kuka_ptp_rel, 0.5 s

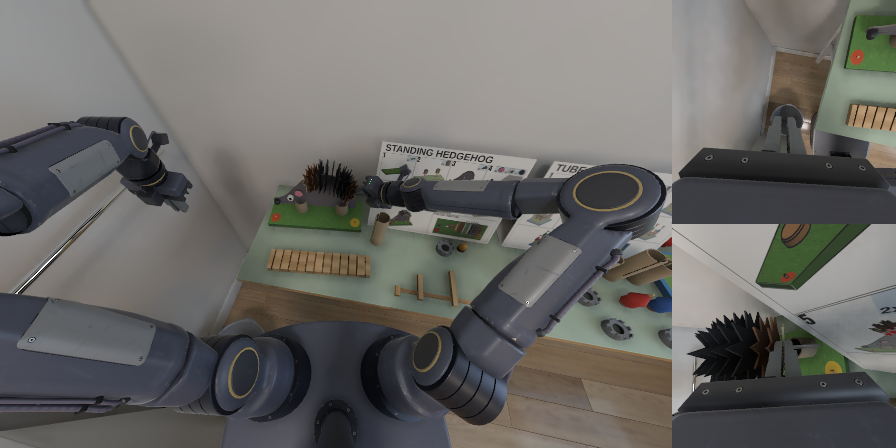R joints 29 41 40 109 28 0 -21, 565 -72 136, 58 60 -56, -5 -66 -75, 2. L joints -1 4 -16 98 -25 63 -14, 416 399 240, 16 12 -98, -8 -99 -14, 7. Torso joints 479. Base. Head 0 54. Camera 45 0 682, 58 0 -81, 0 -100 0

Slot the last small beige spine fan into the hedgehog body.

R: GRIP(8.0)
L: GRIP(8.7)
